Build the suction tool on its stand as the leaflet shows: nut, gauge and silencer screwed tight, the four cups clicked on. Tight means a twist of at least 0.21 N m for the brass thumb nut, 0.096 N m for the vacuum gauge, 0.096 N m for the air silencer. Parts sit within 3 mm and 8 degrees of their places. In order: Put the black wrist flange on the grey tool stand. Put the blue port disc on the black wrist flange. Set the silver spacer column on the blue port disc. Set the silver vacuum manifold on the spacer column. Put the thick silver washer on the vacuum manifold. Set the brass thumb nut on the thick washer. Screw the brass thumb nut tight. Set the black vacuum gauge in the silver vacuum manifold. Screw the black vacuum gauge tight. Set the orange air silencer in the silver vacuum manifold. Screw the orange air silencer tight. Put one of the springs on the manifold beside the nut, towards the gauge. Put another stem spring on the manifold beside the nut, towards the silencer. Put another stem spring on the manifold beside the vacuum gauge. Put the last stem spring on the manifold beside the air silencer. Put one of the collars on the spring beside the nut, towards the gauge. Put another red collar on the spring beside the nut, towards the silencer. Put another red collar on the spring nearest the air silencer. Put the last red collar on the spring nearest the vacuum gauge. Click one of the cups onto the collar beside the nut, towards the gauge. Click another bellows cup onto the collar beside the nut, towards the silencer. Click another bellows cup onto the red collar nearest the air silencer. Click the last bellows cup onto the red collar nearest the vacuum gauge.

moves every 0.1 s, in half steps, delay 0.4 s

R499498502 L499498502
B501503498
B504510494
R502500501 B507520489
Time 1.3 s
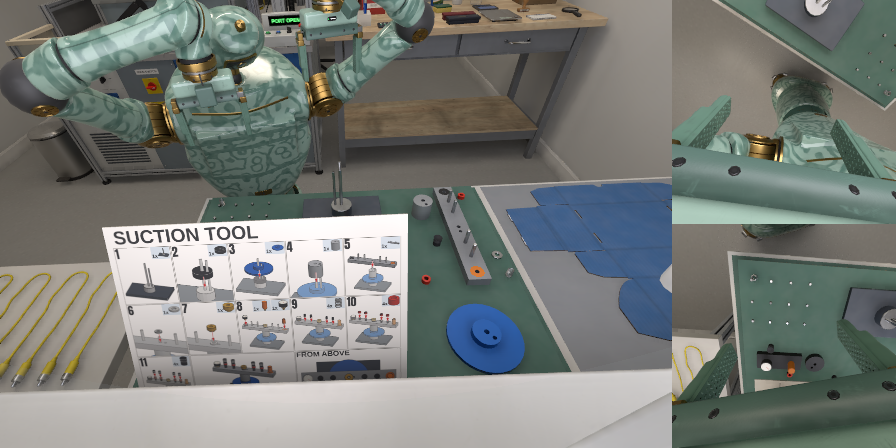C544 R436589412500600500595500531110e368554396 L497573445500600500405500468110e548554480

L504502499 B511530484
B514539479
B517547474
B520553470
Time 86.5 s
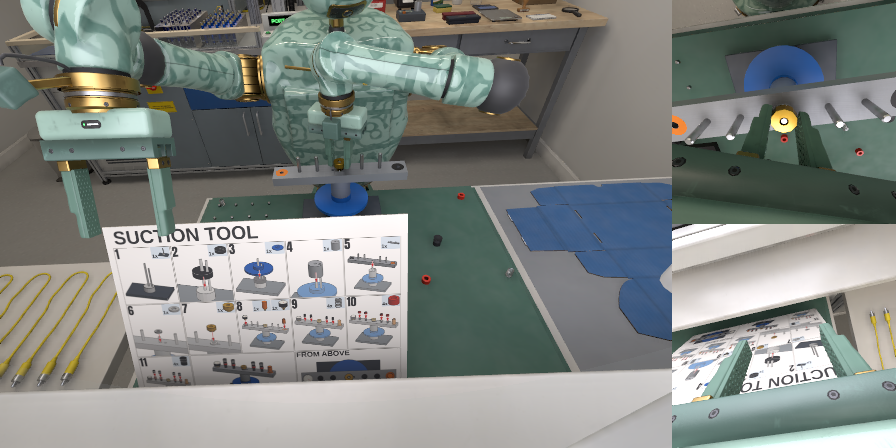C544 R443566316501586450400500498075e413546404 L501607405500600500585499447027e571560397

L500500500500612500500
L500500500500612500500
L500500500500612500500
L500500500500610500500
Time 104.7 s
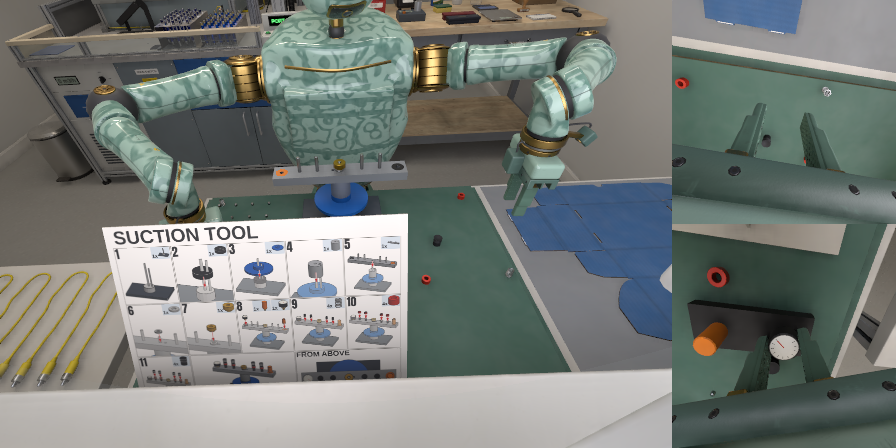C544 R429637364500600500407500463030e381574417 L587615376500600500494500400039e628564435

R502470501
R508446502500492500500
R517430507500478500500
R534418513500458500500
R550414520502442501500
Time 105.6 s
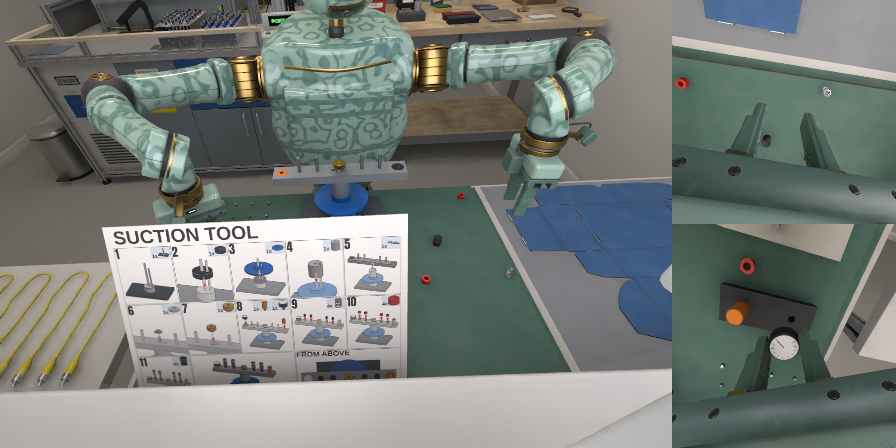C544 R435620366500600500418500443030e384564417 L587615376500600500495500400039e628564435

R585448535503404499500
R587452536501402498500
R587458536501402498500
R587462536501400498500
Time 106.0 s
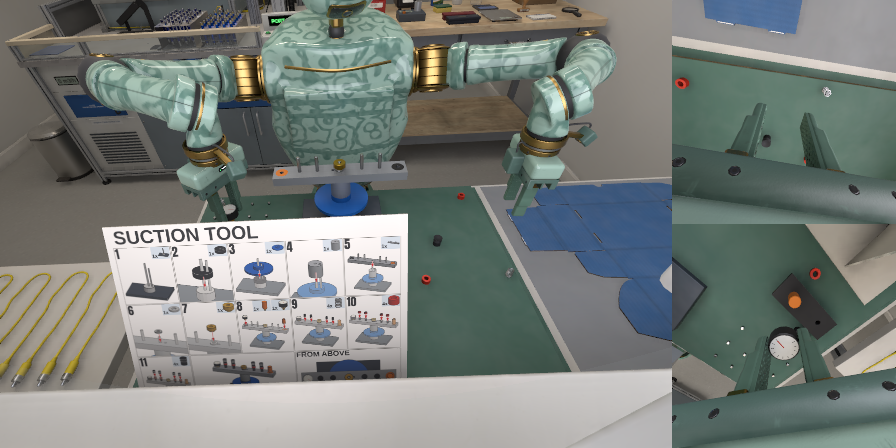C544 R451605372500600500465500406030e393554412 L587615376500600500494500400039e628564435

R588466534501400498500
R588470534503400499500
R589474536503400499500
R593476538501402498500
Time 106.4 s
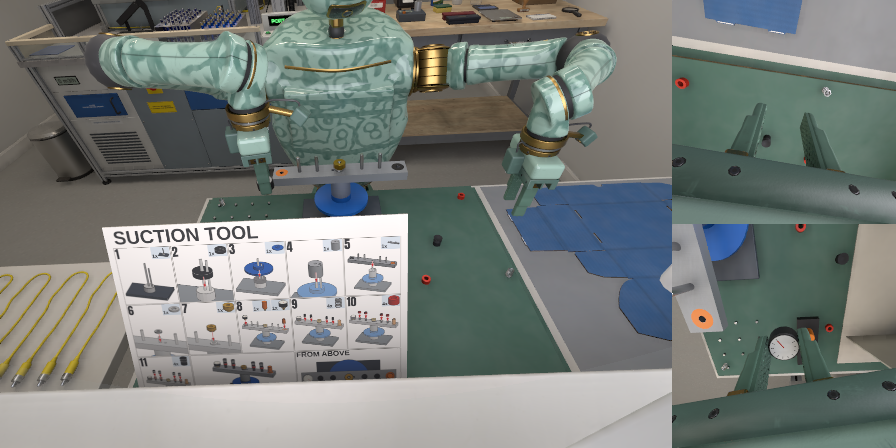C544 R470596380499600500537500407030e405546408 L587615376500600500494500400039e628564435

R595480538501402498500
R597484539501402498500
R600490542501406498500
R600498542501412498500
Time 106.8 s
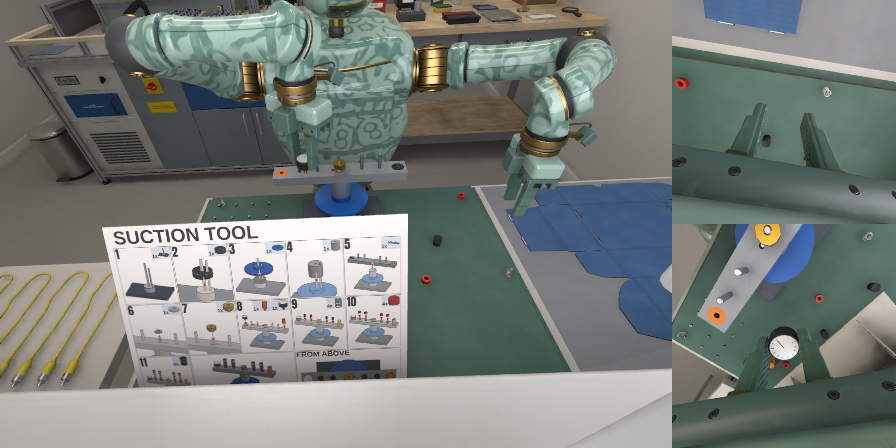C544 R489589388499600501591501458030e421540405 L587615376500600500494500400039e628564435

R600508542501418498500
R597520539499426497500
R584540533499436497500
R567556527499448497500
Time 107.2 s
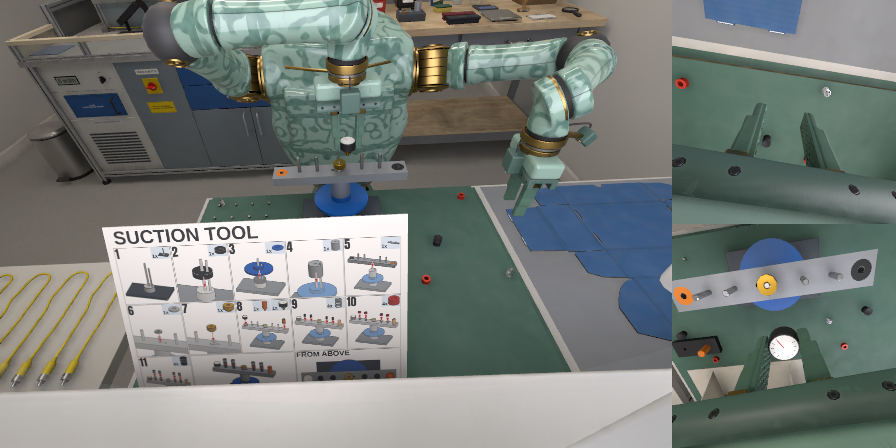C544 R510587397499600501596500528030e441537404 L587615376500600500494500400039e628564435

R541554517500470500500
R517542507
R504522501
R498506499
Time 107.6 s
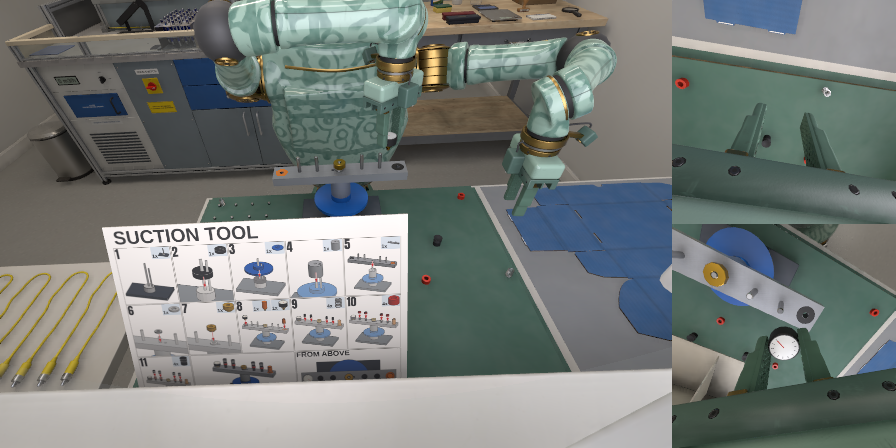C544 R530593405499600501569500573030e459541404 L587615377500600500495500400039e628564435

hold
hold
R498506508501500498500
R494514511
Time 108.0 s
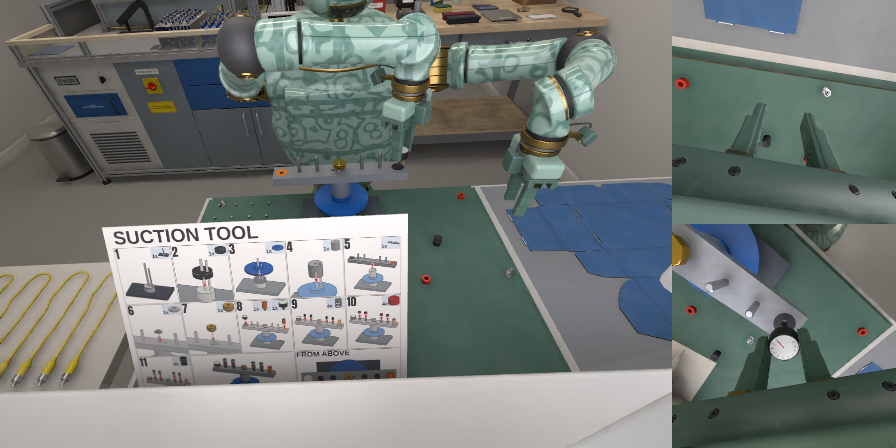C544 R534601406499600501562500578030e461544403 L587615376500600500494500400039e628564435

R495514509
R499512504
R499512502
R499510502
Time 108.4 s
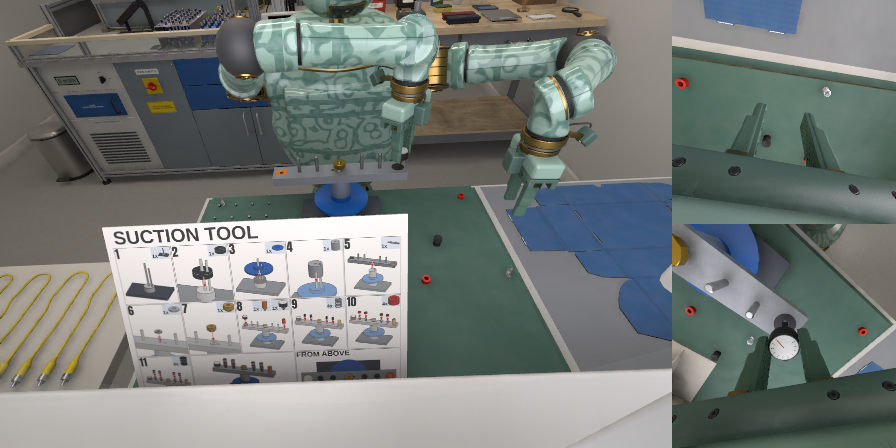C544 R533602407500600501562499578030e460545403 L587615376500600500495500400039e628564435

R499506502
hold
hold
R499502502500550500500
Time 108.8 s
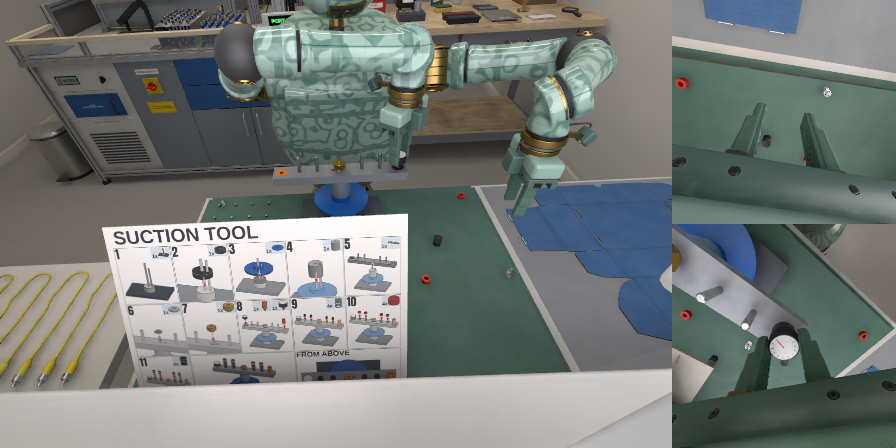C544 R533605407500600501563499578030e460546402 L587615376500600500495500400039e628564435

R499502502498598499500
R499502502500618500500
R499502502500620500500
R499502502500620500500
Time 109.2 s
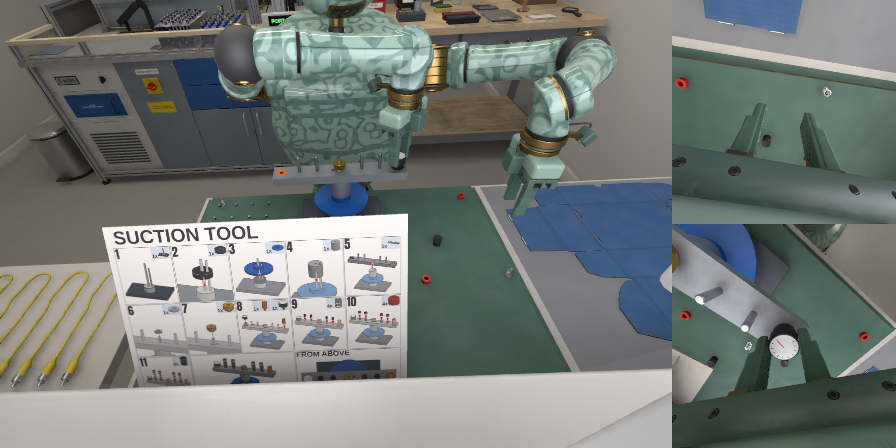C544 R533605407500600501573499569030e460546402 L587615377500600500494500400039e628564435

R499502502500620500500
R499502502500620500500
R499502502500620500500e498514493
R499502502500620500500
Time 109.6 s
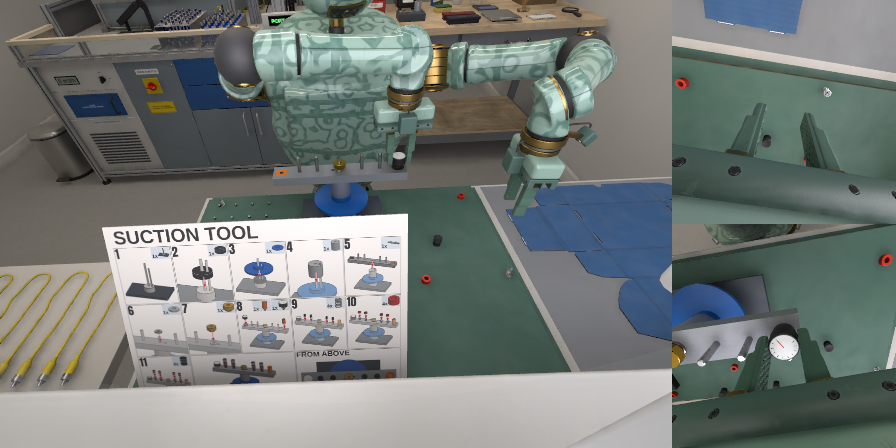C544 R533605407501600501599499488030e460547401 L587615377500600500494500400039e628564435

R499502502500620500500
R499502502500620500500
R499502502500620500500
R499502502500620500500
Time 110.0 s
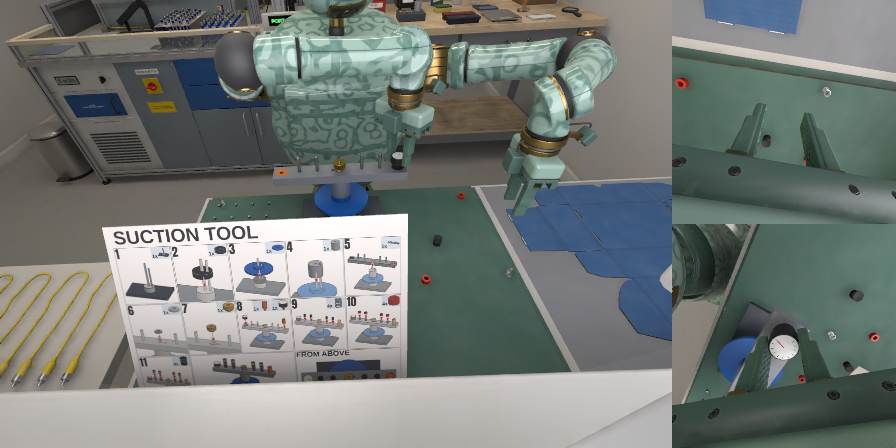C544 R533605407501600501553500415030e460549400 L587615376500600500494500400039e628564435

R499502502500620500500e502516494
R499502502500620500500
R499502502500620500500
R499502502500620500500
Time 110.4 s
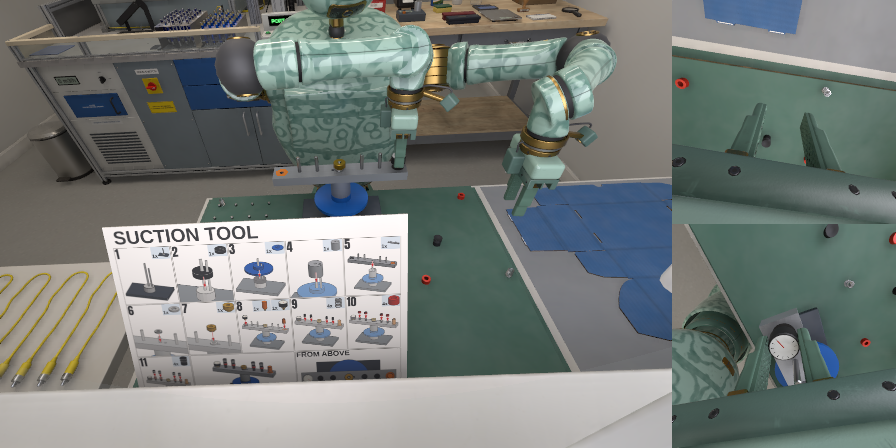C544 R533605407501600500468501405030e460551400 L587615376500600500494500400039e628564435

R499502502500620500500
R501502503500620500500e502526492
R501502503500620500500
R501502503500620500500
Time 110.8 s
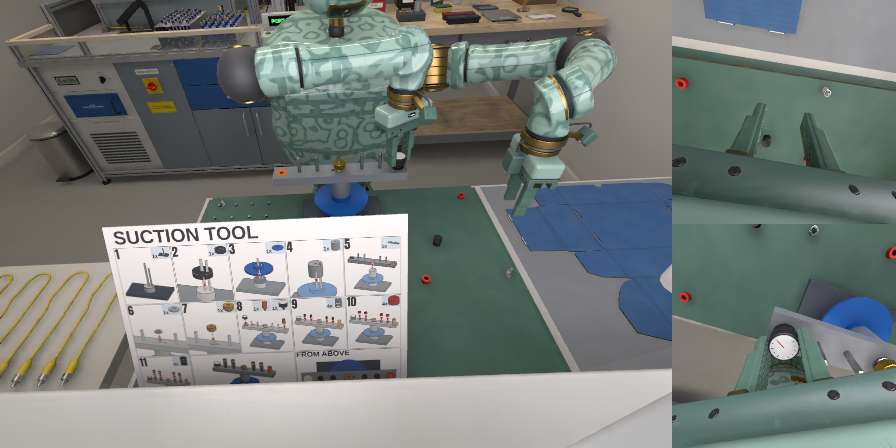C544 R533605407501600500406501465030e460554399 L587615377500600500495500400039e628564435

R501502503502620501500
R501502503501620498500
R501502503501618498500
R501502503500620500500
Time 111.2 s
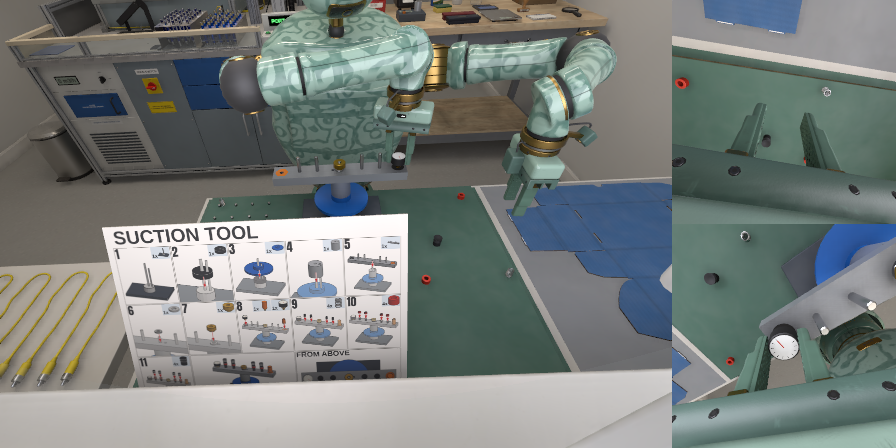C544 R533605407500600500414500551030e461558397 L587615376500600500494500400039e628564435

R501502503500612500500
R501502503501570498500
R501502503501526498500
hold
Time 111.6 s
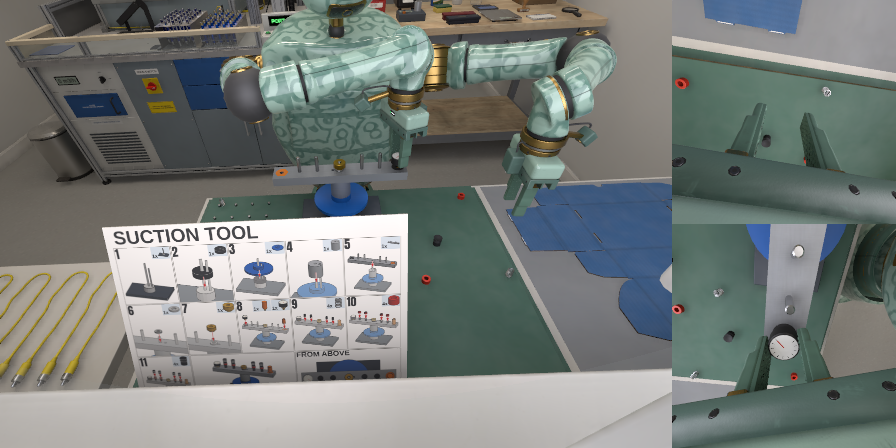C544 R533605407500600500485500599030e462562397 L587615376500600500494500400039e628564435

hold
R501502503500500500510
R501502503500500500509
R499500502500492500500
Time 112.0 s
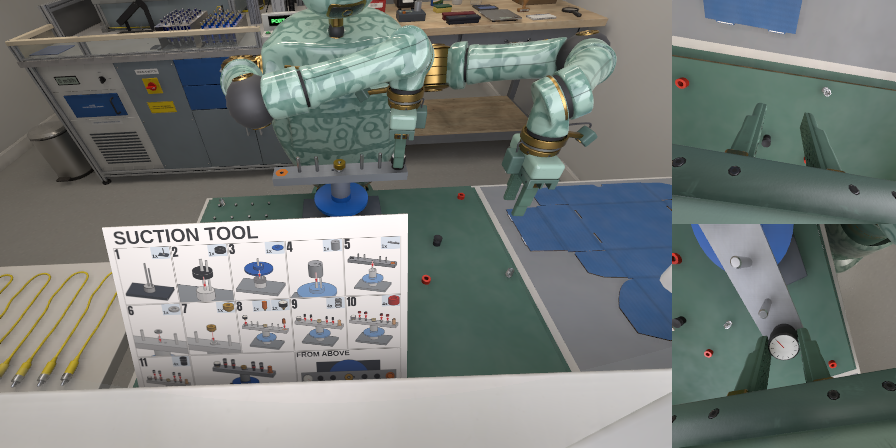C544 R533605407501600500516500599030e462564396 L587615376500600500494500400039e628564435

R499498502500452500500
R499498502500408500500
R500498500501388498500e495482503
R500498500500384500500
